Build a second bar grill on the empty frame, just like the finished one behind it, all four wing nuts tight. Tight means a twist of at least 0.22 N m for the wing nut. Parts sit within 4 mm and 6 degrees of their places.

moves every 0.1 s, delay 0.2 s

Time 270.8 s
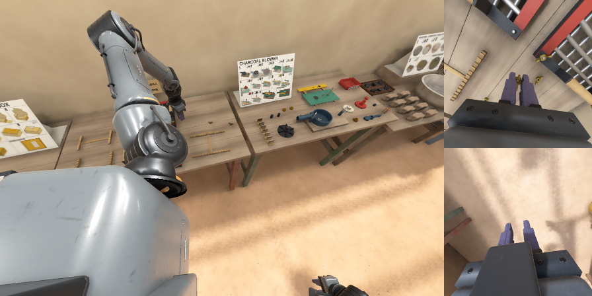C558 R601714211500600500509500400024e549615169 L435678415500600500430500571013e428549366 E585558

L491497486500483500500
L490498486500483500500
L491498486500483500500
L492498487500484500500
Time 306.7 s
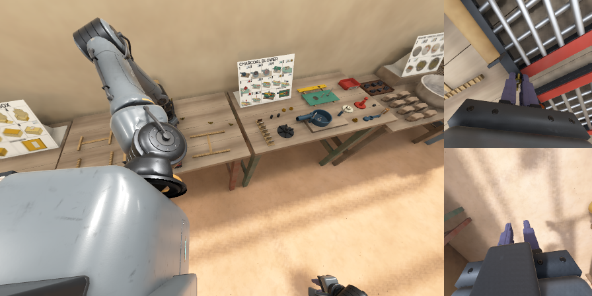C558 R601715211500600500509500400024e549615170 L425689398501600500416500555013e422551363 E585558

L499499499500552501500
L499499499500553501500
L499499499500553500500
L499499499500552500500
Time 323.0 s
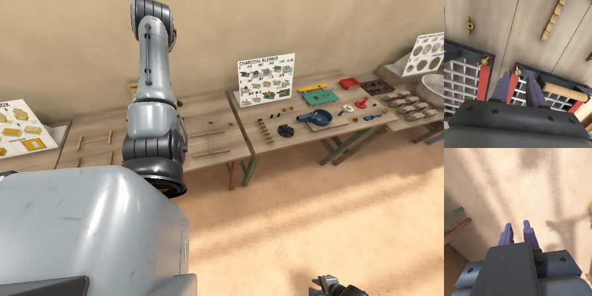C558 R601715211500600500509500400024e549615169 L425677398500600501539501408034e455542372 E585558

hold
L500499501500497500500
L501499503500492500500
L501498506500485500500
L501497508500479500500e492496497
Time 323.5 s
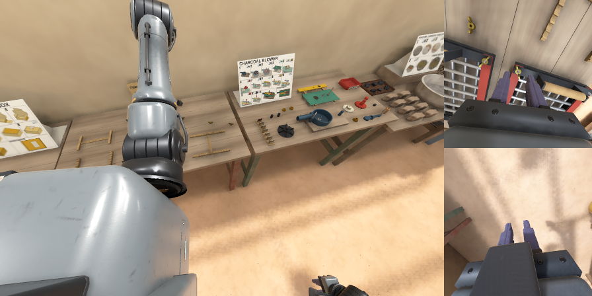C558 R601715211500600500509500400024e549615169 L425677399500600501541500409034e455542372 E585558

L501496511500474500500
L502495512499470500500
L502495512499468500500
L502495513500467500500
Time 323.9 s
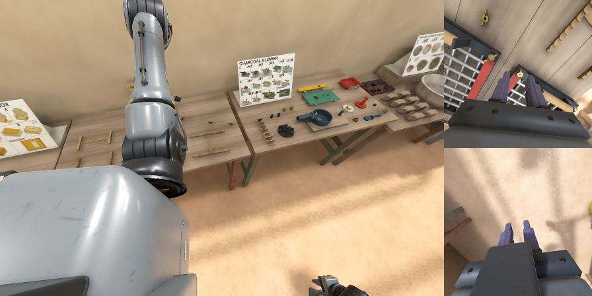C558 R601714211500600500509500400024e549615169 L426676402501600501566500425034e452540371 E585558

L502495513500467501500
L502495513500468501500
L502496513500468500500
L501497513500467500500
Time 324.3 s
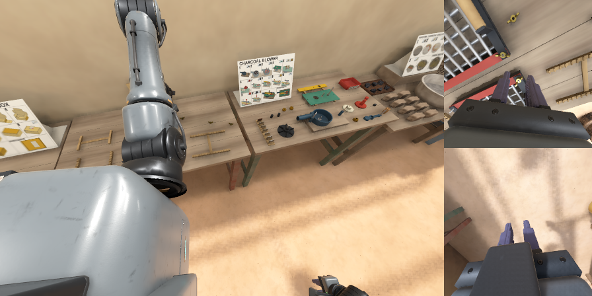C558 R601714211500600500509500400024e549615169 L426673408500600500594500466034e448539370 E585558

L502498513500467501500
L503499513500468501500
L503500514500468500500
L502500513500468500500
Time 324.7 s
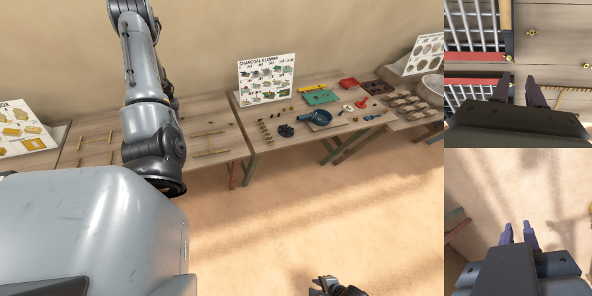C558 R601714211500600500509500400024e549615169 L427672413499600500599501515034e445540369 E585558

L502501513500468500500
L503502514500467500500
L504504514500467500500
L503505514500468501500
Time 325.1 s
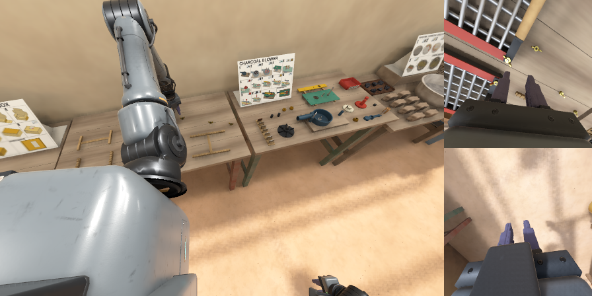C558 R601714211500600500509500400024e549615169 L428672418500600499583501555034e441543369 E585558

L502505514501468501500
L501504514501468500500
L501504514500468500500
L502505513500468500500
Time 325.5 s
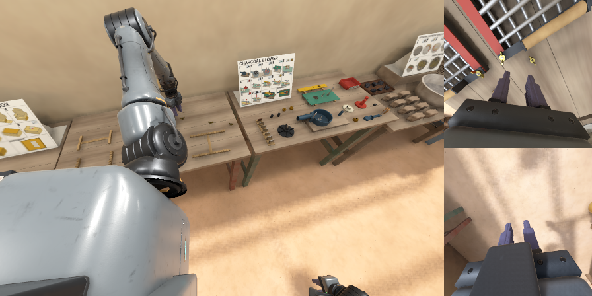C558 R601714211500600500509500400024e549615169 L430674425499600500541501591034e438548370 E585558

L502507511500468500500
L501509509500471500500
L501515509500479501500
L500520509501487501503
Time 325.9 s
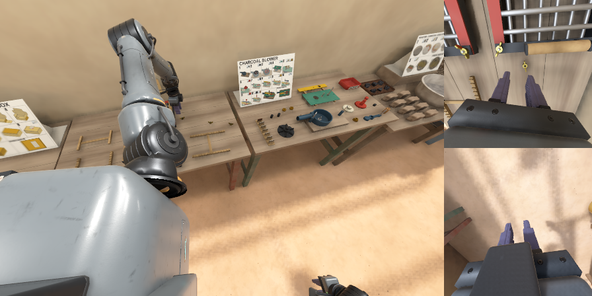C558 R601714211500600500509500400024e549615169 L430676431500600499493501600034e436555371 E585558

L500524507501492500500
L499524504500494500500
L499519502500496500500
L500512502501498500496
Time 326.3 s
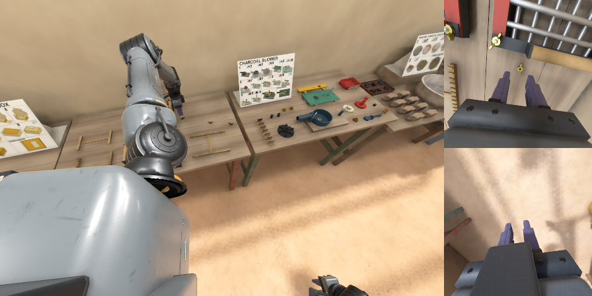C558 R601714211500600500509500400024e549615169 L430684434500600500469500595034e438564374 E585558

hold
L500502501500500500500
L499500500500500500506
hold
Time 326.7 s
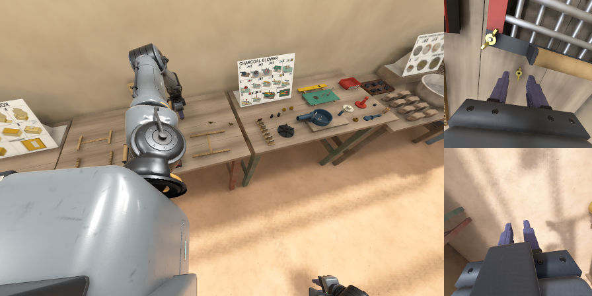C558 R601714211500600500509500400024e549615169 L430690435500600500465500594037e440569375 E585558

hold
hold
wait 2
L499504500500499500503
L499507500
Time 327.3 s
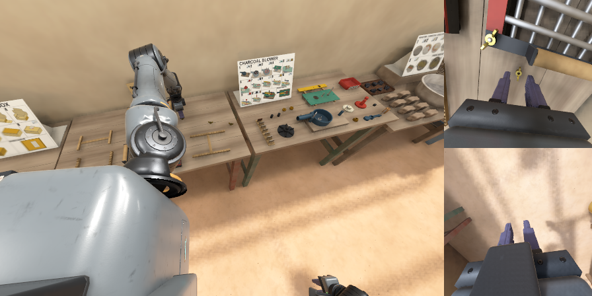C558 R601714211500600500509500400024e549615169 L430690435500600500465500594033e440569375 E585558

L500505500500500500495
Le506499502
Re500498502 Le510497503
L500500500500500500506
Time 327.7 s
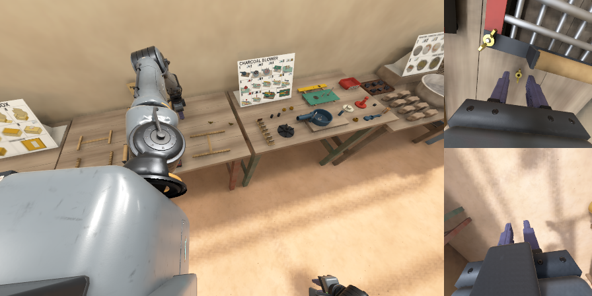C558 R601714211500600500509500400024e549615169 L430692435500600500464500593036e441571375 E585558

Re501501499 Le508500502
Le510500502
Le510501501
L500499500
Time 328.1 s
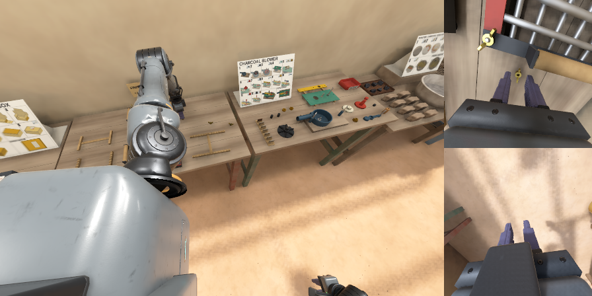C558 R601715211500600500509500400024e549615169 L430693435500600500464500593031e445571376 E585558

Re501500501 Le508502502
hold
Re501500500 Le507504501
hold
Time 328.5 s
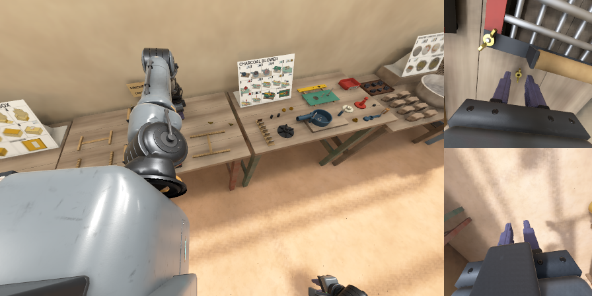C558 R601715211500600500509500400024e549615170 L430693435500600500464500593031e449572377 E585558

Le507503502
Re499503498
Le505503501
hold
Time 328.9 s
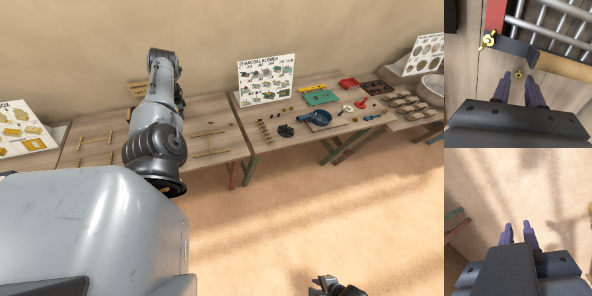C558 R601715211500600500509500400024e549615170 L430693435500600500464500593031e451573377 E585558

hold
Le504503501
hold
hold
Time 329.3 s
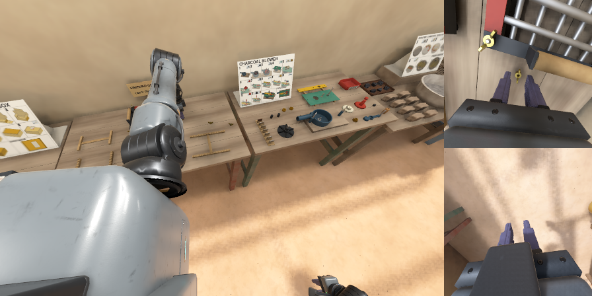C558 R601715211500600500509500400024e549615169 L430693435499600500464500593031e453574377 E585558

hold
Le504504500
hold
L498502499500499500497
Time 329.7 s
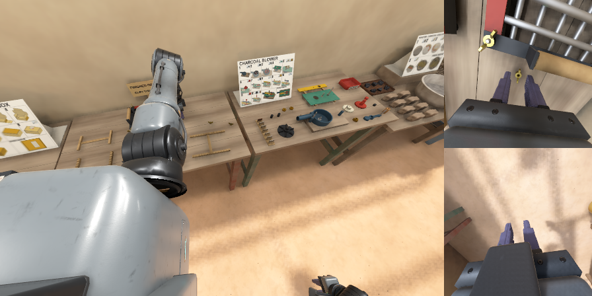C558 R601715211500600500509500400024e549615169 L430692435500600500464500593031e454574377 E585558

L500506500500499500507
L500510501500500500505
L500512500
L499510500500500500505
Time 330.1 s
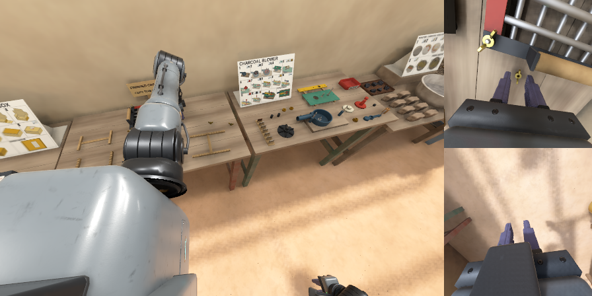C558 R601715211500600500509500400024e549615169 L430694435500600500464500593031e454576377 E585558

L499508501
L499506501
hold
L500501499
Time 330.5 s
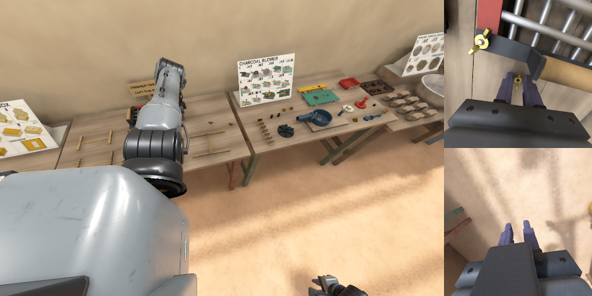C558 R601715211500600500509500400024e549615169 L429698435500600500464500593024e453582377 E585558

hold
hold
L501500501
hold
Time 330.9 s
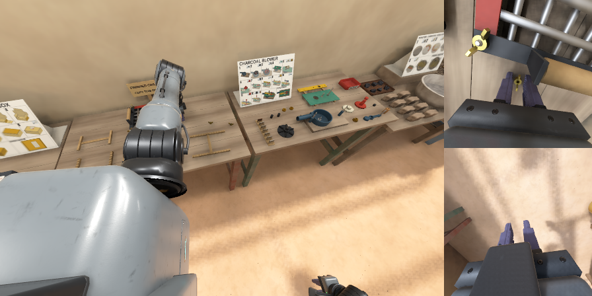C558 R601715211500600500509500400024e549615169 L429699435500600500464500593024e453583377 E585558

hold
L500500500500500500476
hold
hold
hold
